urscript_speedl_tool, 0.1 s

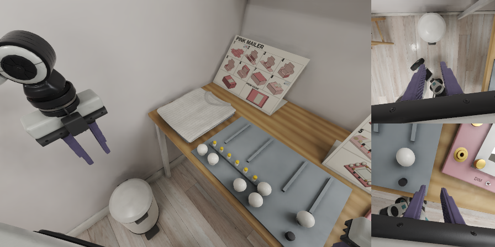R 371 511 21, 0 100 0, 69 0 -73, 36. L -236 362 233, 0 100 0, 69 0 72, 36. Base. Camera 586, 0 73 69, 100 0 0

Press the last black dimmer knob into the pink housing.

speedl(in_tool([-0.008, -0.205, 0.006, 0.05, -0.01, -0.16]), a=5) # right
rq_move(184) # right
speedl(in_tool([0.000, 0.000, 0.000, 0.00, 0.00, 0.00]), a=5) # left
rq_move(184) # left
set_base([0.000, 0.000, 0.00])
